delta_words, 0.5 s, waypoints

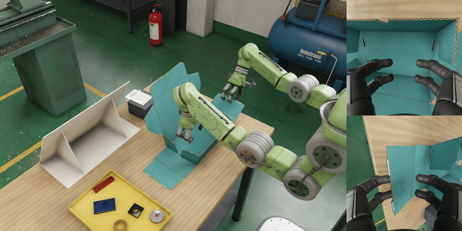R 274 954 1145, -33 85 -42, -52 -53 -67, 44, tips 18 -30 131, 18 30 130, -18 30 131, -18 -30 131. L 87 926 909, 15 97 19, -61 25 -75, 44, tips 19 30 131, 18 -30 131, -18 -30 131, -18 30 130. Base. Camera 1018, 0 67 74, 100 0 0

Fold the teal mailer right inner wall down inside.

R left 4 up 1 near 6 cw 1 close 1t500500500i500500500m500500500r500500500 L right 10 down 81 away 15 tipaway 0 open 1t500500500i500500500m500500500r500500500 B500500500
